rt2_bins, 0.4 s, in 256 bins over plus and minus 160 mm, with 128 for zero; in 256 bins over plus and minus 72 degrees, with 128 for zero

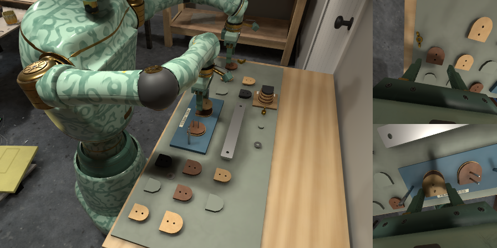R 435 47 70, 0 0 -100, 0 -100 0, 53. L 469 380 68, 1 0 -100, 0 -100 0, 65. Base. Camera 612 -673 686, -22 68 -70, 95 31 0

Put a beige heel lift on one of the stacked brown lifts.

0 127 129 121 128 128 128 155 128 128 128 128 128 128 105 128 128 128
